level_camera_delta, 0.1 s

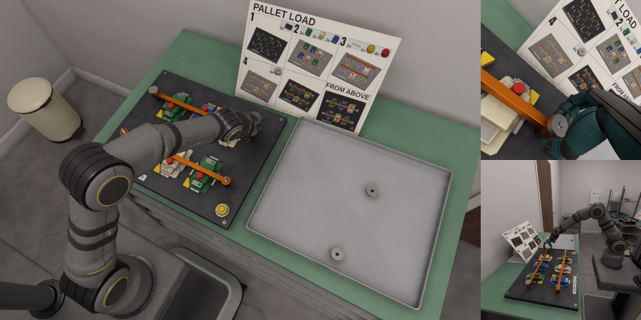R -17 797 477, 0 100 -2, 61 1 79, 37, tips 13 14 104, 20 64 105, 6 64 105. Base. Camera 869, -6 90 44, 100 7 0

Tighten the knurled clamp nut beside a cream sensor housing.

R501496500501482500490t500504500i500496500m500496500 B500500500
